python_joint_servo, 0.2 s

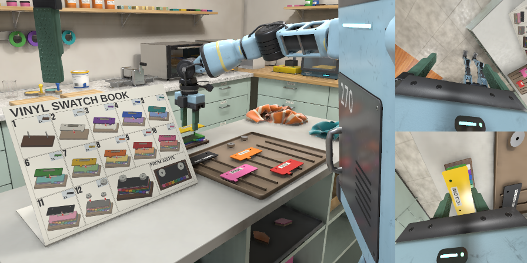R joints 95 57 -114 49 -73 70 -67, 486 -601 74, 0 0 -100, -82 57 0, 47. L joints -26 143 37 92 132 -81 30, 451 301 385, 0 0 -100, 0 -100 0, 110. Torso joints 518. Base. Camera 230 571 434, 18 -94 -30, -98 -19 0
right.servo_j([1.655, 1.002, -1.987, 0.857, -1.278, 1.221, -1.161])
right.gripper.move(0.047)
left.servo_j([-0.451, 2.498, 0.650, 1.600, 2.310, -1.418, 0.531])
left.gripper.move(0.110)
torso.move(0.518)
base.move(0.000, 0.000, 0.000)

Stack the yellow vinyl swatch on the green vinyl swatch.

right.servo_j([1.633, 0.992, -1.983, 0.841, -1.271, 1.207, -1.169])
right.gripper.move(0.037)
